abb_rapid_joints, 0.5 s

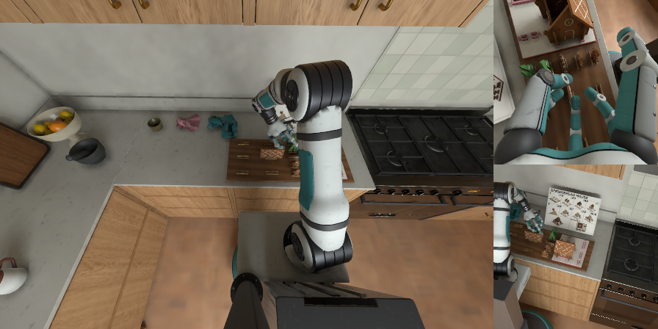R joints -14 36 99 -30 69 -81, 546 -2 178, -20 -53 -82, -41 81 -42, 31, tips 0 -22 147, 91 -30 143, 14 20 147, -15 20 146, -29 -9 147. Torso joints 830. Camera 11 189 850, 51 1 -86, 1 -100 0
MoveAbsJ [-13.6,36.3,99.3,-30.1,68.6,-80.5], vmax, fine, tool0;
g_MoveTo 31.3;
Set_thumb [0.0,-22.1,146.6];
Set_index [91.3,-29.8,143.4];
Set_middle [14.1,19.5,146.9];
Set_ring [-14.6,19.9,146.3];
Set_little [-29.0,-9.4,147.1];
Set_torso [830.0];

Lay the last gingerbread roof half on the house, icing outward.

MoveAbsJ [-19.0,38.1,97.8,-31.2,68.9,-97.0], vmax, fine, tool0;
g_MoveTo 31.2;
Set_thumb [0.0,-22.2,146.6];
Set_index [91.4,-29.9,143.4];
Set_middle [14.2,19.6,146.9];
Set_ring [-14.8,19.9,146.2];
Set_little [-28.7,-9.3,147.0];
